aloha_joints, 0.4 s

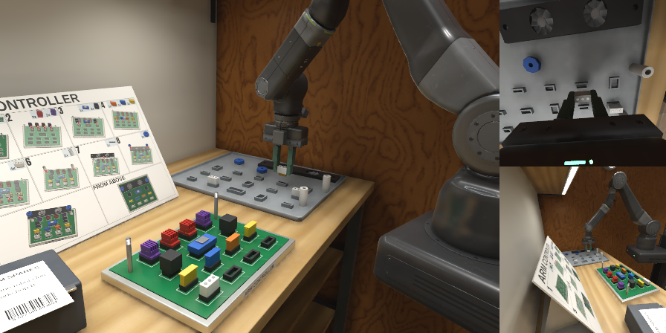R joints -3 49 89 0 41 74, 560 -36 56, 0 0 -100, -94 -33 0, 29. Torso joints 486. Base. Camera -105 638 375, 73 -61 -32, -63 -78 4
[-0.059, 0.864, 1.556, -0.001, 0.717, 1.291, 0.26, 0.486, 0.000, 0.000, 0.000]

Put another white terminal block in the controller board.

[-0.183, 0.764, 1.679, -0.001, 0.695, 1.171, 0.00, 0.486, 0.000, 0.000, 0.000]
